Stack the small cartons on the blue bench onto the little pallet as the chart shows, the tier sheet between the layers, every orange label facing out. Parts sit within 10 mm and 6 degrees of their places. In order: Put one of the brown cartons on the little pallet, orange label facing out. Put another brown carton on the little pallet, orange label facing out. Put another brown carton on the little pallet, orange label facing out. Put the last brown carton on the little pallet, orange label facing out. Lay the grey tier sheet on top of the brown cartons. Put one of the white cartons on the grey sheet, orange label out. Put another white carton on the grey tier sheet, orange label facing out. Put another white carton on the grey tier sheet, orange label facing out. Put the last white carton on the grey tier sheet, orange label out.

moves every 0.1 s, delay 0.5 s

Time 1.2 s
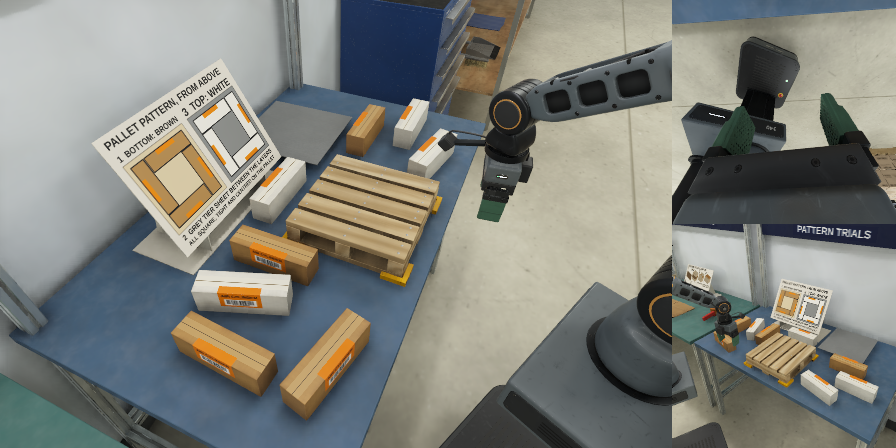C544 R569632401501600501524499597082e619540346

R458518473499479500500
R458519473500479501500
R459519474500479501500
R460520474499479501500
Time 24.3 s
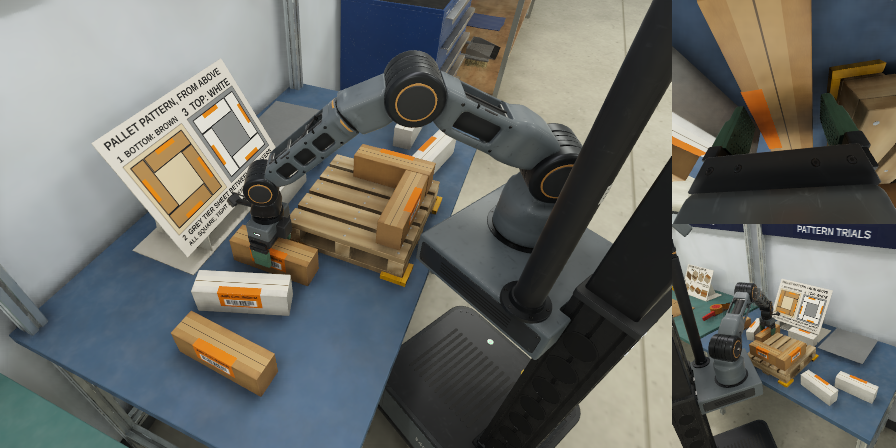C544 R463683416500600500538500592082e532581416

hold
R500500500
hold
hold
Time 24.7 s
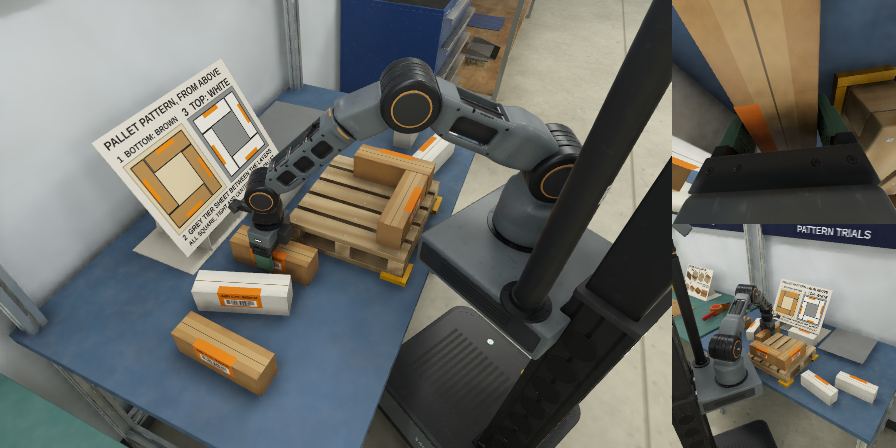C544 R463687416500600500538500592070e530584416

hold
R500486500
R500470501
R502456502
R506450503
R512448505500501500500
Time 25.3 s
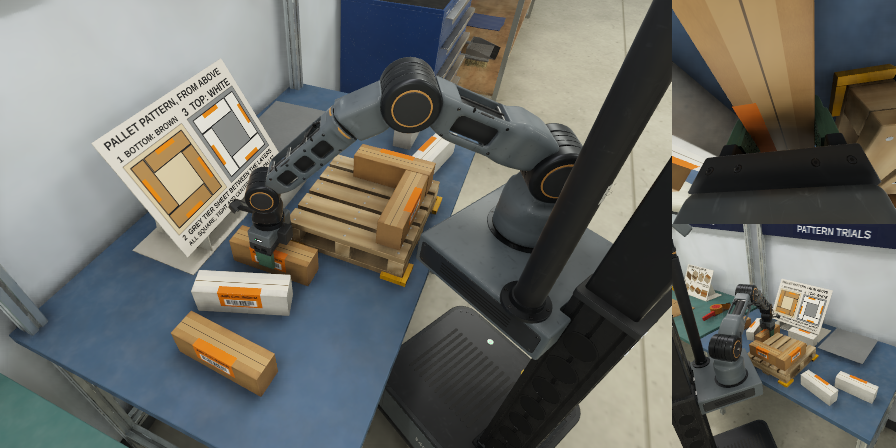C544 R463686416500600500538500592057e530584416

R518450507
R526457511
R533464515
R540473518
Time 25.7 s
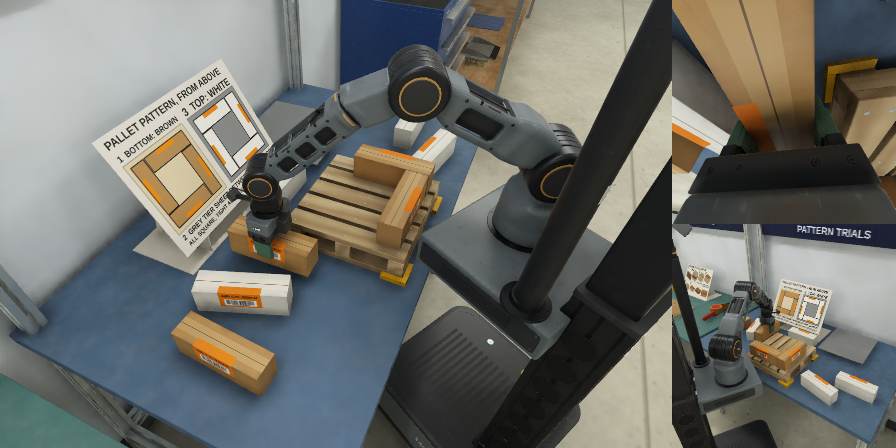C544 R464676416500600500538500592057e534577416

R544481520500501499500
R543489519
R539495517
R531500514
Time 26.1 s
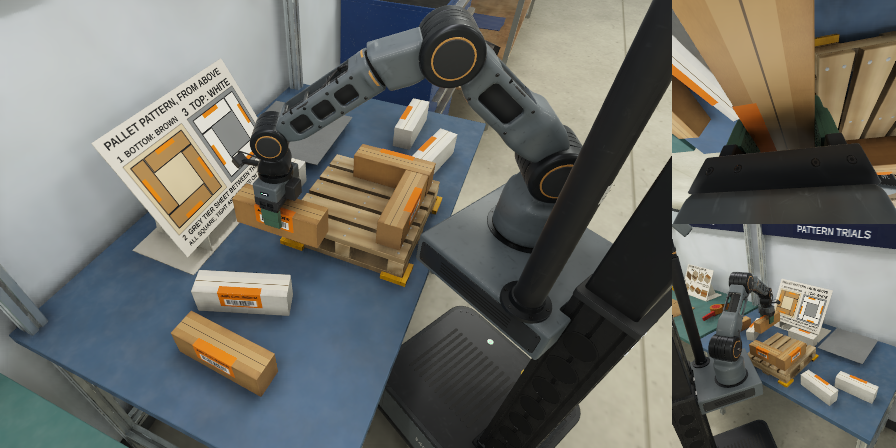C544 R471655420499600500539500592057e545563417

R522502510
R512501505
hold
hold
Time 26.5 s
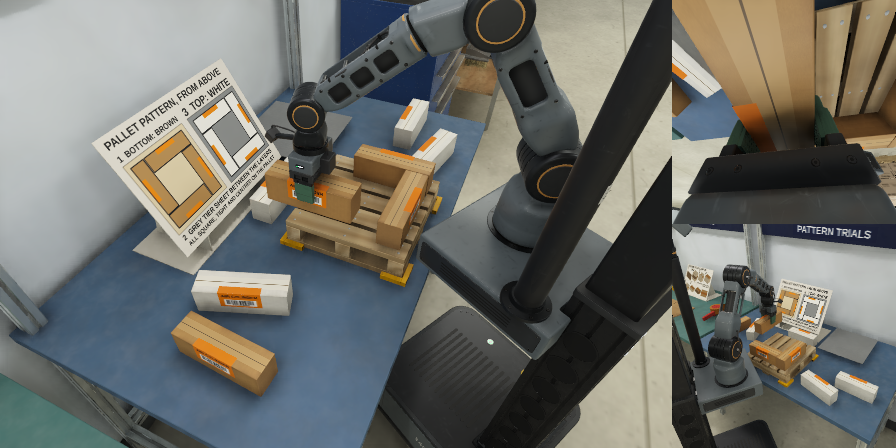C544 R489646428500600500540500592057e560551420

hold
R501508501500501500500
R501518501
R501524501
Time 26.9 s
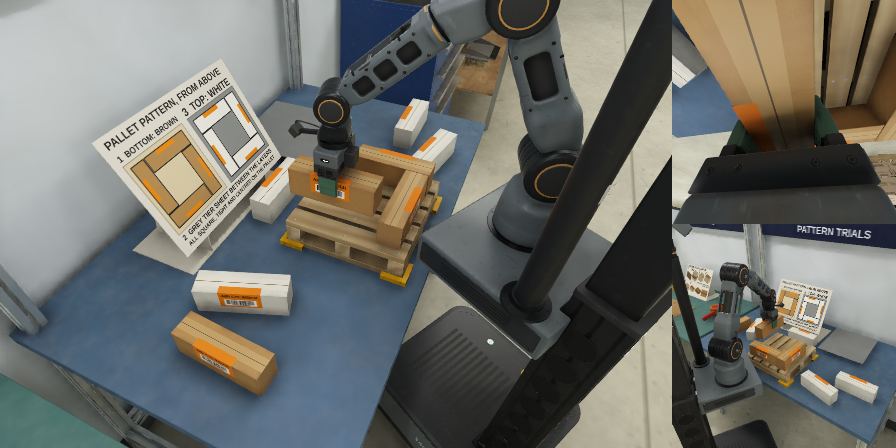C544 R499647433500600500540500592057e567547421

R502525501
R503524501500501500500
R503521501
R502517501
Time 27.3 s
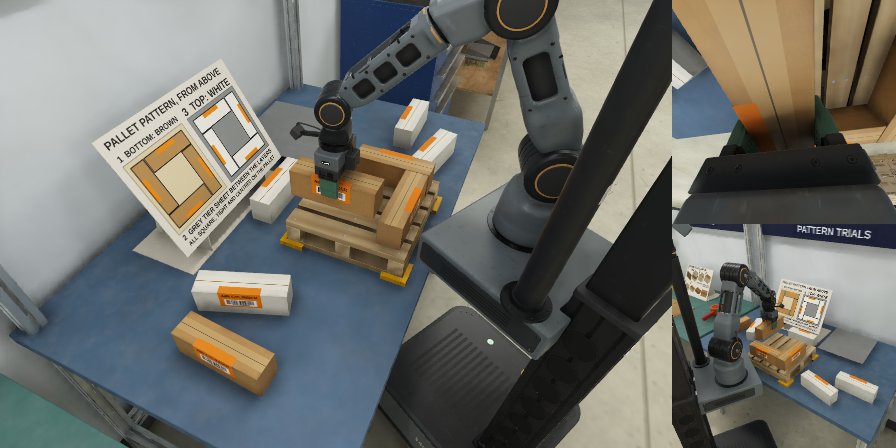C544 R499650433500600500540500591057e566548421

R502514501
R502510501
R502508500500500500519
R501504500
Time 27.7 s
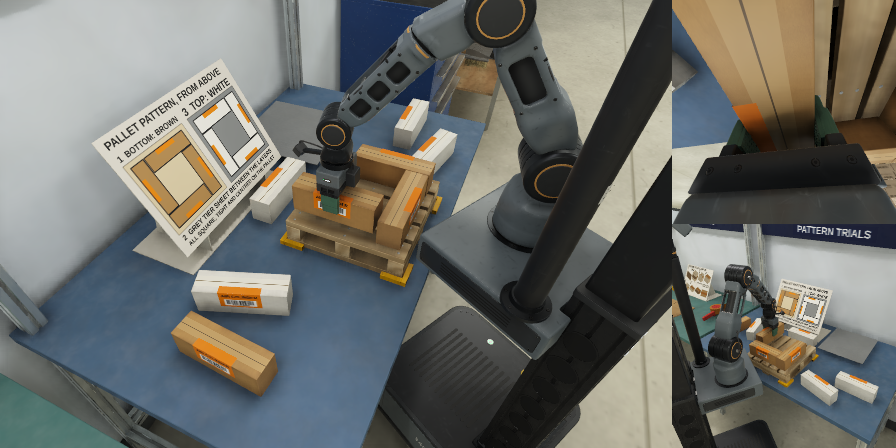C544 R500661433501600500541500591057e560551423

R501501500
hold
hold
hold
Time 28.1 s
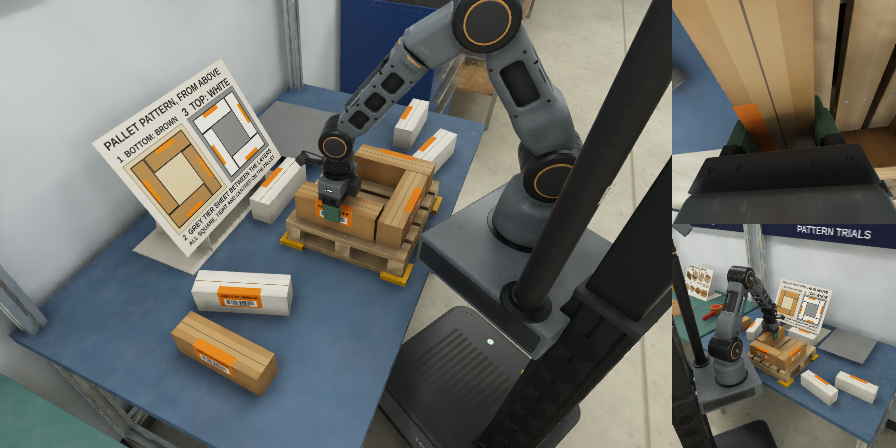C544 R500667434500600500541500591057e556554424

hold
hold
R499480499
R497462496500500501500
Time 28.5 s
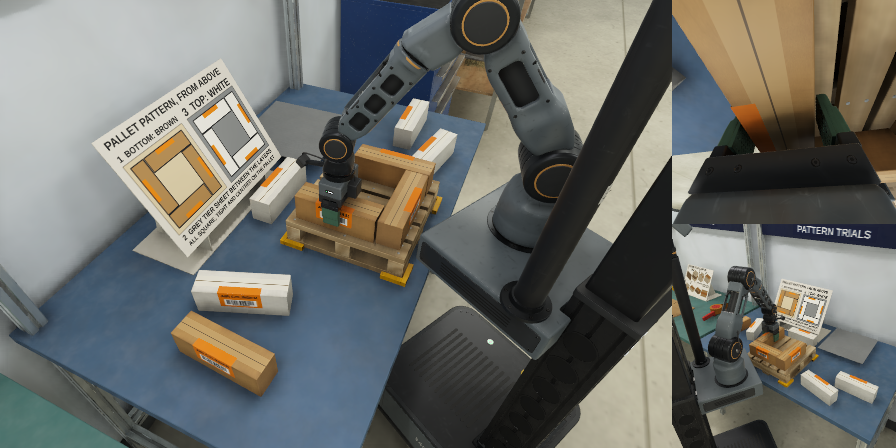C544 R501668434500600500541500591076e556554424

R487463482500500502500
R476475468501500502506
R469487459502500503500
R468495456503501505500
R467501456503501506500
